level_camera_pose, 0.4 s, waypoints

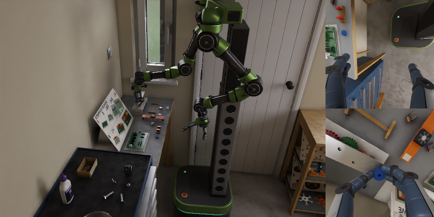R -195 1159 2030, 2 100 -5, 45 -5 -89, 18, tips 0 -20 145, 12 12 146, -12 17 146. L 217 1156 1577, -37 92 14, 91 39 -16, 126, tips 0 75 145, 12 -74 147, -12 -74 147. Base. Camera 2083, 0 52 85, 100 0 0
R451790758502600495545495411018t500500500i500500500m500500500 L554789644463592514591539484126t500500500i500500500m500500500 B500500500

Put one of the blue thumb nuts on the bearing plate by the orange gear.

R451790757497600497442496418003t500509498i500496499m500490497
